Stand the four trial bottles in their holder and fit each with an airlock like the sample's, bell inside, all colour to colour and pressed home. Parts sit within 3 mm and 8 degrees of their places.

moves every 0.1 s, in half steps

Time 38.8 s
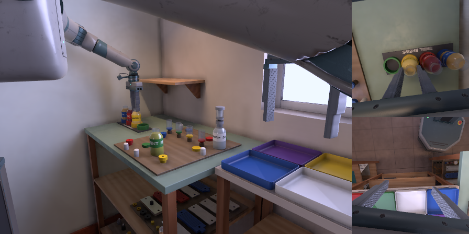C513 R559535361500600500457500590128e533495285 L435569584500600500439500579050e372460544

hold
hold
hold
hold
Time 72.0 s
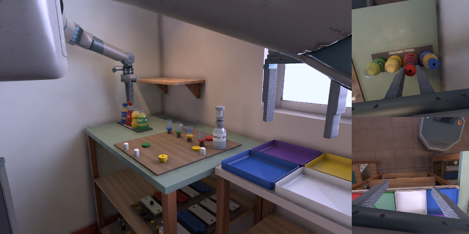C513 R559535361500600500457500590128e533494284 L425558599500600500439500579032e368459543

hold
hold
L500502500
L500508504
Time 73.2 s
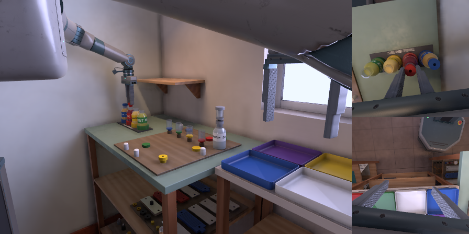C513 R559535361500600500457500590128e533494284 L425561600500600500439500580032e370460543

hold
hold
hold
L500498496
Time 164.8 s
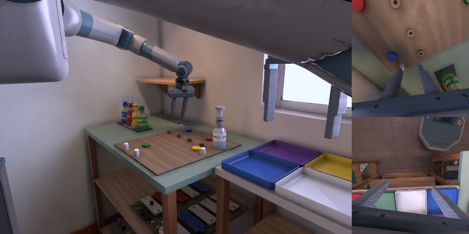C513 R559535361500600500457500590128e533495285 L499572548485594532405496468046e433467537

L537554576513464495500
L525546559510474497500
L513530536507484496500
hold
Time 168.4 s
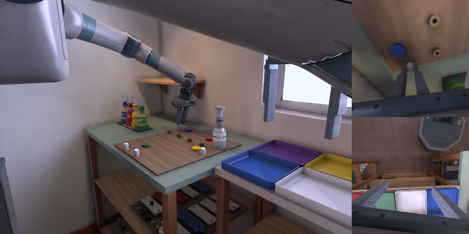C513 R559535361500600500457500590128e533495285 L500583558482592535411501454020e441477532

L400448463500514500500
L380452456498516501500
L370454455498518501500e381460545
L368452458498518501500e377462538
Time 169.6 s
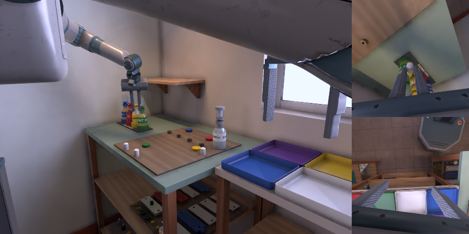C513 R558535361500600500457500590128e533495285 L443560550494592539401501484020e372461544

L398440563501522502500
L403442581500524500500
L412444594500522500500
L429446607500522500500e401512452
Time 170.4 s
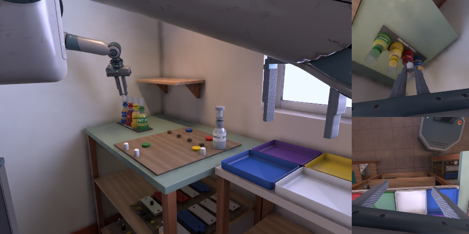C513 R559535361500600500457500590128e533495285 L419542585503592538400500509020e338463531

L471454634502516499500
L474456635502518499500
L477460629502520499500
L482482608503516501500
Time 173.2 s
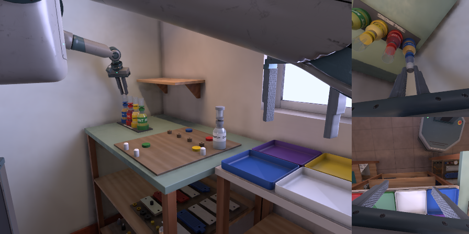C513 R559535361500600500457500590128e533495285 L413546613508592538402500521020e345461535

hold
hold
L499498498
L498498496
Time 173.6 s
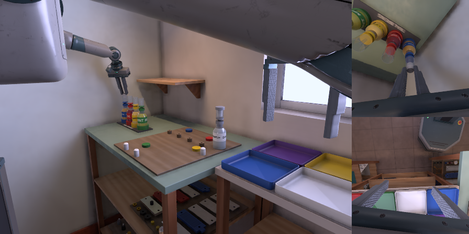C513 R559535361500600500457500590128e533495285 L413546613508592538402500521020e345461535

hold
L498498496
hold
hold
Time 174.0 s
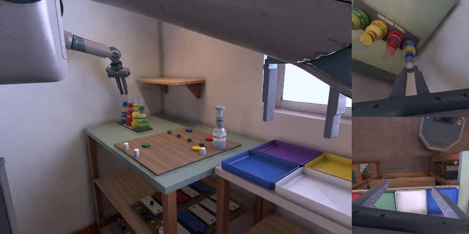C513 R559535361500600500457500590128e533495285 L413546613508592538402500521020e345461534

L499498498500500500517
hold
hold
L498496496
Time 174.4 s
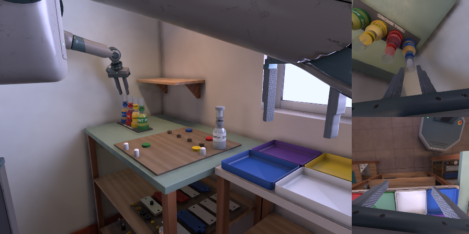C513 R559535361500600500457500590128e533495285 L413546613508592538402500521037e345461535

hold
hold
hold
L499466489
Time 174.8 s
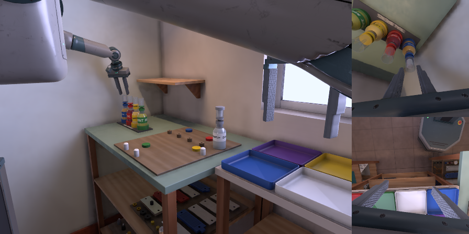C513 R559535361500600500457500590128e533495285 L413546613508592538402500521037e345461534

L501442477
L507442442496500500500
L514464405492500502500e473510483
L521494377489500501500
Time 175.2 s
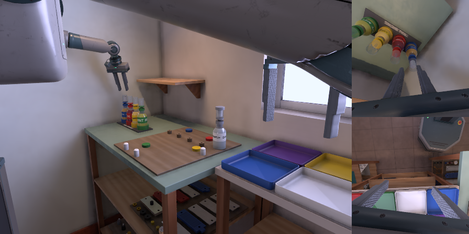C513 R558535361500600500457500590128e533495285 L415538604508593536402500521037e340462532

L528518364488500502500
L526532356486500503500
L527536353486500503504
L529538352486500503500
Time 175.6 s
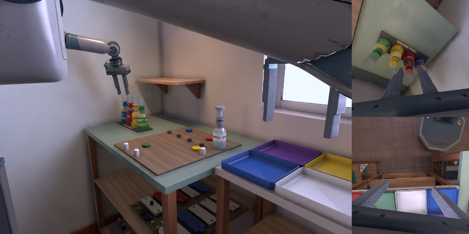C513 R559535361500600500457500590128e533495285 L419543581506595530402500521041e337462530

L530538351486500503497e512504505
L535538351486500503500
L538536349486500503500
L538532349485500501500
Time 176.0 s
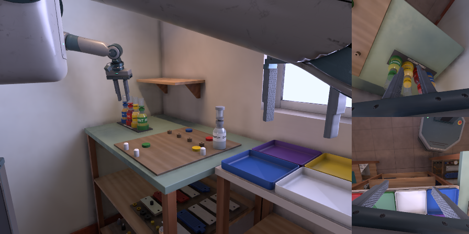C513 R559535361500600500457500590128e533495285 L425549558505597523402500521038e340463532

L534530349483500502500
L529528349483500502500
L527532349486500503505
L523532351486502503500
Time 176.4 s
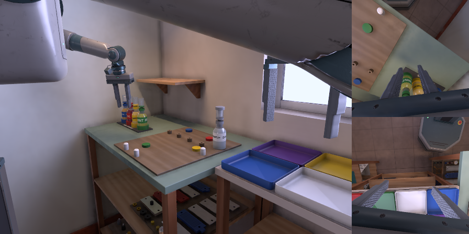C513 R559535361500600500457500590128e533495285 L430554534503599516402500521043e347461536

L522534353486502503496
L524534357485500501500
L527536358485500501500e608504535
L528536355485500501500e626502534
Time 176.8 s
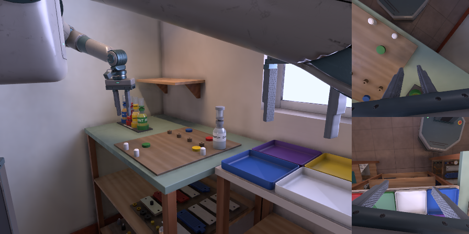C513 R559535361500600500457500590128e533495285 L435560511502600509402500521039e361462541

L529536357486500503500e642510530
L528550364486500503500e647526522
L522570378488500502504e643546511
L515586410e608562502
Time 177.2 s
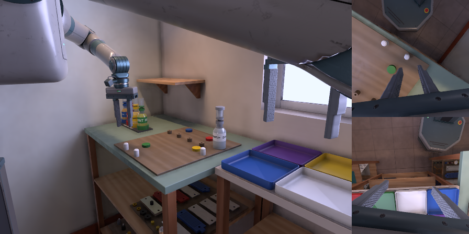C513 R559535361500600500457500590128e533495285 L439568493500600503402500521044e384465545

L505586443494500501497e569564497
L500562470
hold
hold
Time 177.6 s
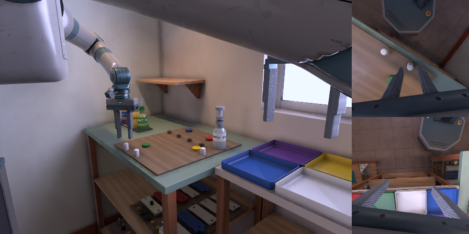C513 R559535361500600500457500590128e533495285 L440579486499600500402499521041e393473544

hold
hold
hold
hold
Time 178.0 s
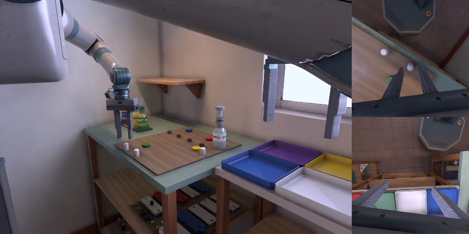C513 R559535361500600500457500590128e533495285 L440579485500600500402500521041e393473544

hold
hold
L497500499
hold
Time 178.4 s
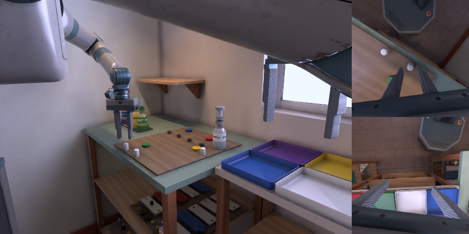C513 R559535361500600500457500590128e533495285 L440579486500600500402500521041e393473544

hold
L497516504
L498532505
L498544505
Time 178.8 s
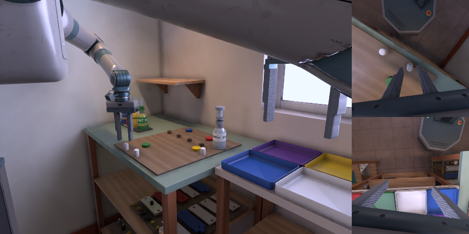C513 R559535361500600500457500590128e533495285 L440582486500600500402499521041e393474544

L497542504
L496530502
hold
L497504499
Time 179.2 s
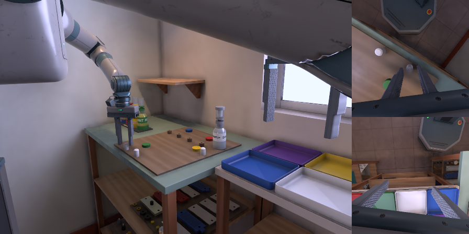C513 R559535361500600500457500590128e533495285 L439587487500600500402500521041e394477544

hold
hold
L499498498500500500477
hold
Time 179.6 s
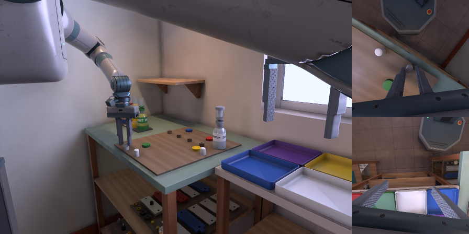C513 R559535361500600500457500590128e533495285 L439587487500600500402500521029e394477544

hold
hold
hold
hold
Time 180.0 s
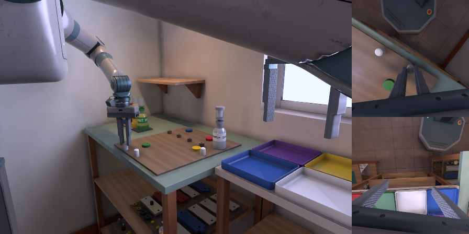C513 R559535361500600500457500590128e533495285 L439587487500600500402500521020e394477544

L499470503
L499440510
L497412524
L493404541499502498500e434436504
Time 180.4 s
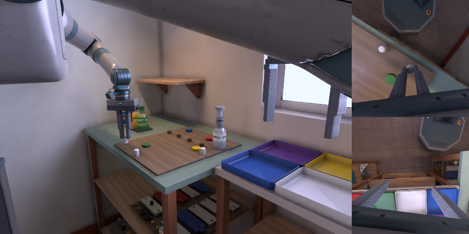C513 R559535361500600500457500590128e533495285 L439578489500600500402500521020e390473544

L487414564500510500500e414438501
L484430584500520500500
L485442602500524500500
L485448615500524500500
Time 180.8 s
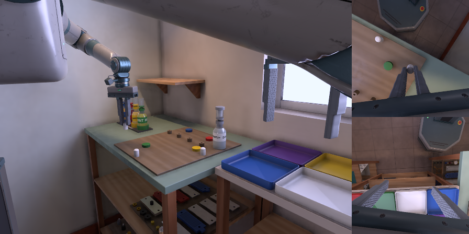C513 R559535361500600500457500590128e533495285 L438568500500600500404500529020e374464544

L483450623500524500500
L481452629502524499500
L481452631502524499500
L481450631502524499500
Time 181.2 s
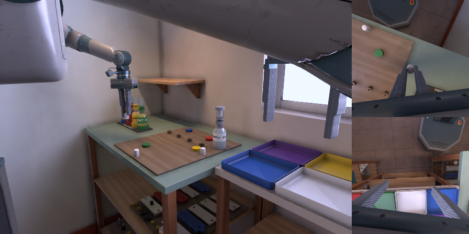C513 R559535361500600500457500590128e533495285 L435559524500600500410501543020e358461540

L480448634501524502500
L483446635501524502500
L482446633501524502500
L482450630502524499500
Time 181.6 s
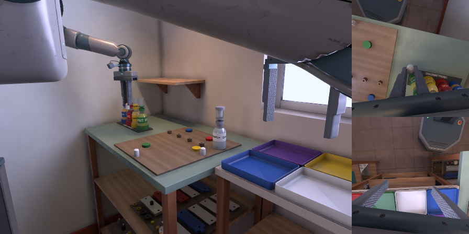C513 R559535361500600500457500590128e533495285 L432551546500600499416500555020e351460537

L481450629502524499500
L481450629502524499500
L481450629503524501500
L482450630503524501500
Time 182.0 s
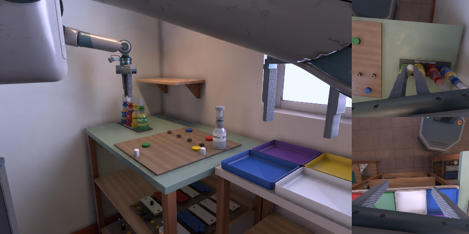C513 R559535361500600500457500590128e533495285 L429543567500600499424501566020e351459537

L481450629503524501500
L480450625503524501500
L479456623503524501500
L478470619503524501500
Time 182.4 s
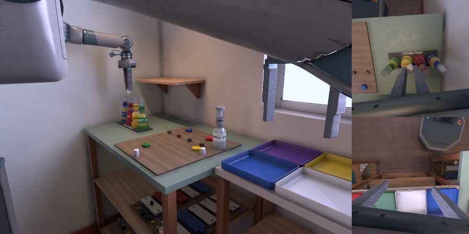C513 R559535361500600500457500590128e533495285 L426536588501600499434501575020e356458539

Re502500504 L482502596503518501500e553490517
L488530566
L492532536
hold
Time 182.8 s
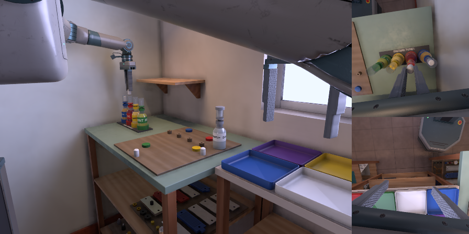C513 R559535361500600500457500590128e533495285 L425539598500600499439501579020e363458541

L497506504
hold
hold
hold
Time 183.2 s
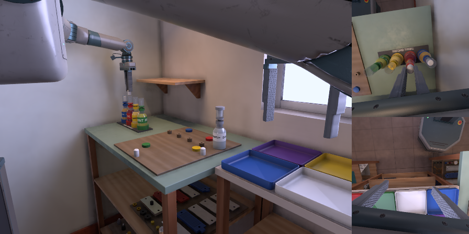C513 R559535361500600500457500590128e533495285 L424540599500600500439500579020e363458541

hold
hold
L500496496
hold
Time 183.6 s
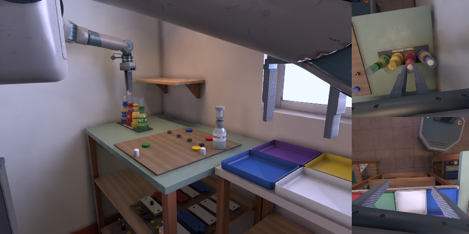C513 R559535361500600500457500590128e533495285 L425540599500600500439500579020e363458542

L500496496
hold
hold
L501500497
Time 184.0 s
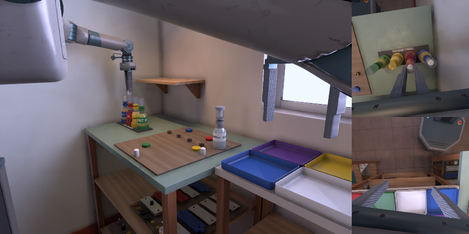C513 R559535361500600500457500590128e533495285 L425540599500600500439500579020e363458541

L501502497
L499512498
L499522498
L496528497
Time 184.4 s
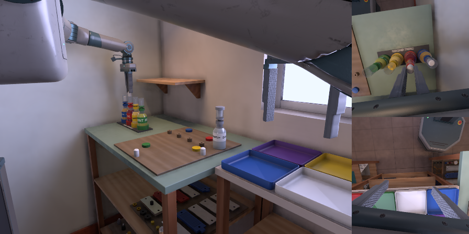C513 R559535361500600500457500590128e533495285 L425543599500600500439500579020e364458542

L498528496
L498520496
hold
hold
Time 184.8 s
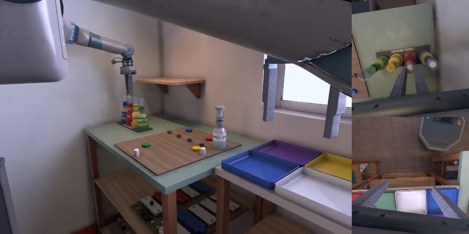C513 R559535361500600500457500590128e533495285 L425546599500600500439500579020e364458542

L499498498
hold
hold
L498498496500500500517
